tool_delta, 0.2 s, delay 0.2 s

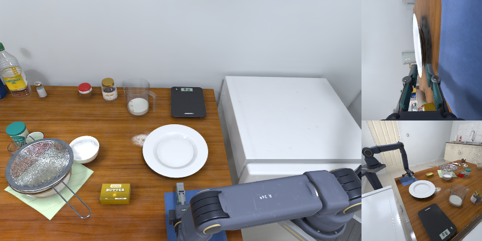R 46 838 437, -9 19 98, 2 98 -19, 19. Camera 884, 4 73 68, 100 -6 0

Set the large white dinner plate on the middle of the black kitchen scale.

R501498544503500500500
